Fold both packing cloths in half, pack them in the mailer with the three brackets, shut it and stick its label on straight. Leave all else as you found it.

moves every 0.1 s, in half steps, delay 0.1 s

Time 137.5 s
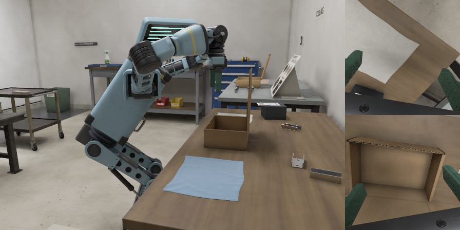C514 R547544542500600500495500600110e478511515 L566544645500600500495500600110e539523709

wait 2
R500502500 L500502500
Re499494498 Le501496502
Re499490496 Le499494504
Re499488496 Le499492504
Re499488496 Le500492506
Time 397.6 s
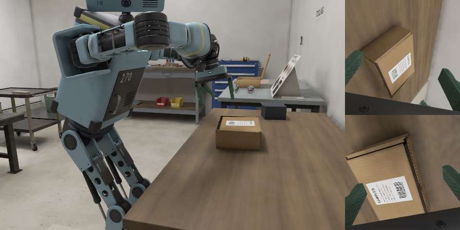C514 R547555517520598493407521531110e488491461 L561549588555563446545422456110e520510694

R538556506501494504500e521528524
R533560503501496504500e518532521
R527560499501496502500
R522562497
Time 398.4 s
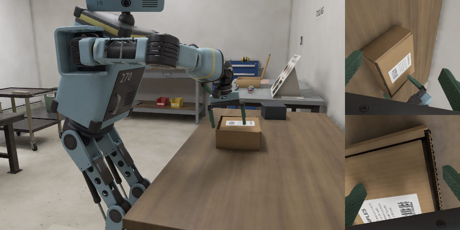C514 R558579518516599495405517527110e495505469 L561549588555563445545422456110e520510694

hold
hold
R500500500
R500508500
R500514500
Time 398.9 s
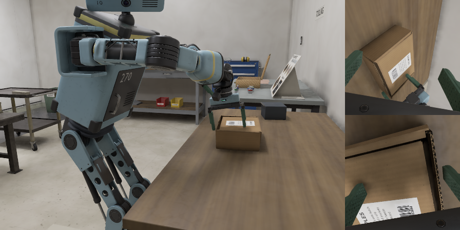C514 R558581518517598495405517527110e495507469 L561549588555563445545422456110e520510694

R500518500
R500518500
hold
R498514501
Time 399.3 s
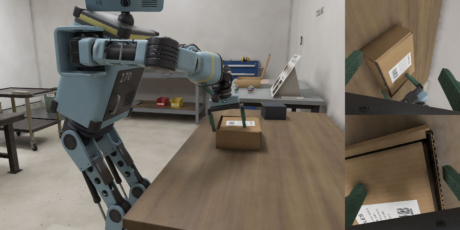C514 R558582518519598494406520527110e495508469 L561549588555563445545422456110e520510694

R498512501502500506500
hold
hold
R496512501502500506495
R494512502
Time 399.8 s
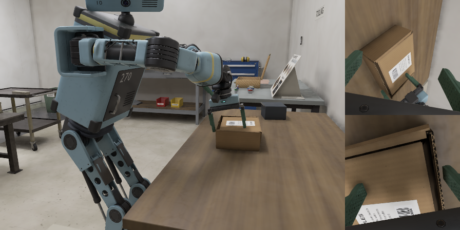C514 R558582518519598494406520527110e495508469 L561549588555563445545422456110e520510694

R490512501502500506493
R484512503502500506494
R482512504501500508493
R484512503
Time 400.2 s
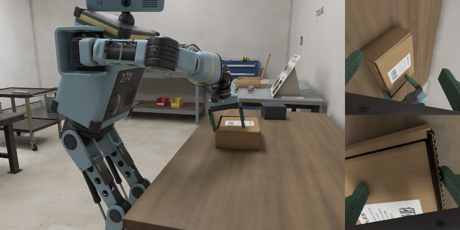C514 R558582518520598495406520528102e494507468 L561549588555563445545422456110e520510694

R484512503500498506495
R484512503502498506500
hold
R490514501
